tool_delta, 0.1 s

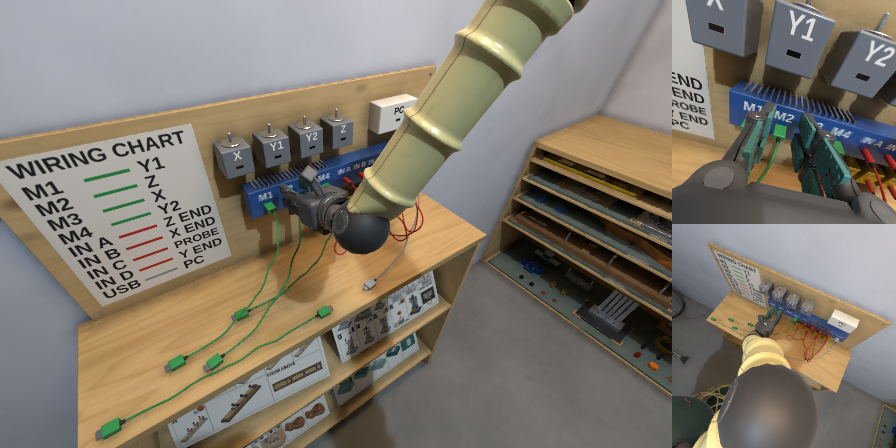R -81 363 535, -53 29 80, 83 0 55, 32. Camera 1387, 0 64 77, 100 -1 0

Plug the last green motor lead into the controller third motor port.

R496498489496499501494
